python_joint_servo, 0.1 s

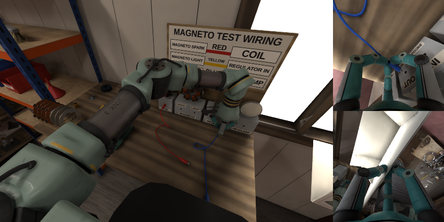R joints 157 64 -134 80 -128 148 -49, 389 -524 322, 0 0 -100, -100 2 0, 0, tips 0 -11 146, 4 2 146, -5 2 145. L joints 95 2 -104 66 -109 95 93, 566 -33 35, 1 0 -100, 52 86 0, 9, tips 0 13 132, 9 -5 130, -11 -8 132. Torso joints 305. Base. Head 23 42. Camera 103 29 507, 69 29 -67, 38 -92 0
right.servo_j([2.735, 1.118, -2.340, 1.396, -2.239, 2.576, -0.859])
right.gripper.move(0.000)
right.move_thumb(0.000, -0.011, 0.146)
right.move_index(0.004, 0.002, 0.146)
right.move_middle(-0.005, 0.002, 0.145)
left.servo_j([1.666, 0.036, -1.809, 1.153, -1.899, 1.659, 1.621])
left.gripper.move(0.009)
left.move_thumb(0.000, 0.013, 0.132)
left.move_index(0.009, -0.005, 0.130)
left.move_middle(-0.011, -0.008, 0.132)
torso.move(0.305)
base.move(0.000, 0.000, 0.000)
head.move(0.395, 0.728)

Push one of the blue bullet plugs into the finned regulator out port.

right.servo_j([2.736, 1.118, -2.339, 1.396, -2.239, 2.576, -0.858])
right.gripper.move(0.034)
right.move_thumb(0.000, 0.015, 0.129)
right.move_index(-0.027, -0.016, 0.116)
right.move_middle(0.026, -0.015, 0.116)
left.servo_j([1.657, 0.023, -1.812, 1.116, -1.898, 1.656, 1.599])
left.gripper.move(0.000)
left.move_thumb(0.000, 0.011, 0.131)
left.move_index(0.009, -0.005, 0.129)
left.move_middle(-0.008, -0.004, 0.130)
head.move(0.393, 0.727)
